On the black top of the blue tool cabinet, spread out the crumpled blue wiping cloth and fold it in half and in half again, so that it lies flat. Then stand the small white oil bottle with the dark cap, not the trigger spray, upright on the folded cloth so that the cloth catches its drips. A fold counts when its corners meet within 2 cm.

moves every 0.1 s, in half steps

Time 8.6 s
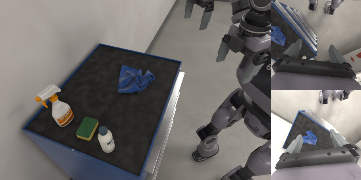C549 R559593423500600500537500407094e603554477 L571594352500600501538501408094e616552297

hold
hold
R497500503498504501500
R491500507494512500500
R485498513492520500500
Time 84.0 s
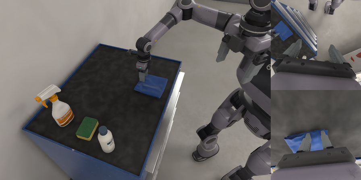C549 R507678432500600499540501592036e561603474 L571594352500600501538501408094e616552297

hold
hold
R500484500
R500466500
R503454497
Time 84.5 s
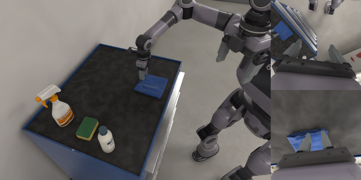C549 R507674432500600499540501592036e562602475 L571594352500600501538501408094e616552297

R509454493
R513456488e505480503
R515462485e505482503
R510476491
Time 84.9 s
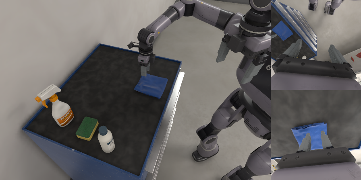C549 R509665429499600499540501592036e563599476 L571594352500600501538501408094e616552297

hold
hold
hold
R491492476500492508540
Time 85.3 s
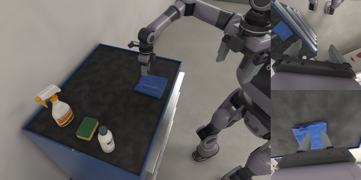C549 R509665429499600499540501592036e564598476 L571594352500600501538501408094e616552297

R481480447500480521540
R469464413497468534540
R461454393496460543540
R458450381495456547514
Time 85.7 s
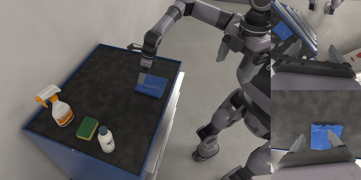C549 R502657410474596495515509598076e560596471 L571594352500600501538501408094e616552297

R459448377495454549500
R458450375496452551500e475480457
R460454372494452552500
R462464374496460543500
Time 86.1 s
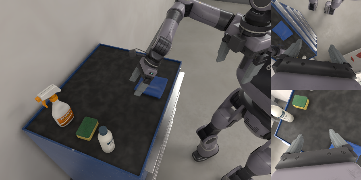C549 R493647384446581478477510597090e554592462 L571594352500600501538501408094e616552297

R464476379497470532500
R465488383497476526500
R465496385496478524500e473502418
R467500383497478526500
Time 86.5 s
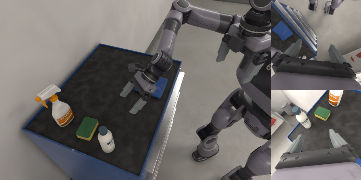C549 R486644359436569467458505591090e547592445 L571594352500600501538501408094e616552297

R469500390496478524500
R474502410497482519500
R481500441498490513500
R489500470500494506500
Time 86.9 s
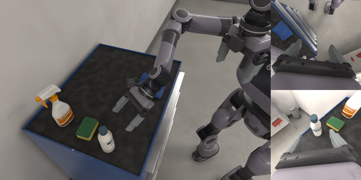C549 R481644341432561458448500585090e544596431 L571594352500600501538501408094e616552297

hold
hold
hold
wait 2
R499502502
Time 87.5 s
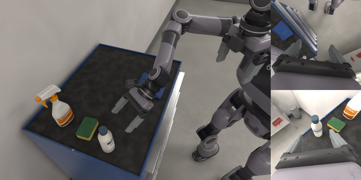C549 R481644341432561458447500585090e544596430 L571594352500600501538501408094e616552297

hold
hold
hold
R485512492
R470526482
